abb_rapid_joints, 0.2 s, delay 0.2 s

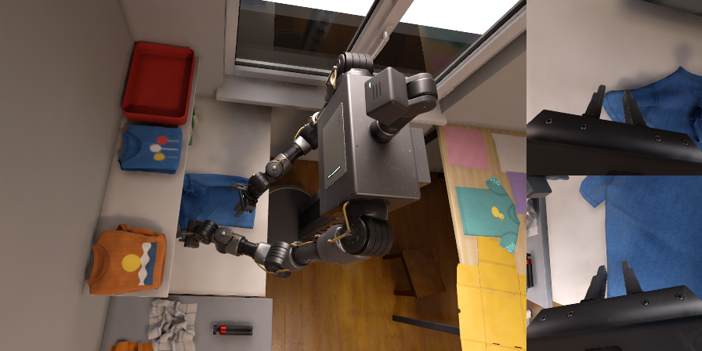R joints -2 -2 -44 81 0 -45 38, 379 81 68, 40 44 -80, 17 -90 -41, 28. L joints 20 9 -29 60 -4 -44 31, 608 200 57, 54 -3 -84, -6 -100 0, 32. Torso joints 945. Base. Camera 443 387 1434, -12 -34 -93, -99 -4 14
T_ROB_R: MoveAbsJ [-1.8,-2.5,-43.6,81.0,-0.3,-45.0,38.3], vmax, fine, tool0;
T_ROB_R: g_MoveTo 27.9;
T_ROB_L: MoveAbsJ [20.0,8.9,-29.5,60.0,-3.8,-43.9,30.5], vmax, fine, tool0;
T_ROB_L: g_MoveTo 32.0;
Set_torso [944.8];
Set_base [0.0,0.0,0.0];

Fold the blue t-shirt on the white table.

T_ROB_R: MoveAbsJ [-2.6,-2.7,-48.3,80.7,-0.5,-46.3,10.8], vmax, fine, tool0;
T_ROB_L: MoveAbsJ [20.0,9.0,-29.4,60.1,-3.9,-44.0,30.5], vmax, fine, tool0;
Set_base [0.2,0.0,0.0];
